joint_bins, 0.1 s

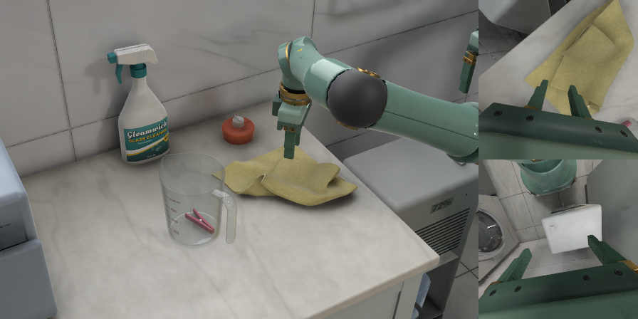R joints 137 13 -89 116 -95 102 -109, 377 6 935, 0 0 -100, 0 100 0, 110. L joints 5 118 3 111 136 -84 89, 464 447 853, -2 2 -100, -69 73 3, 40. Torso joints 139. Camera -478 1116 1750, 67 -39 -63, -49 -87 1

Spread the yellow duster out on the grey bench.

128 128 128 128 128 128 128 255 125 125 130 130 123 129 122 94 128
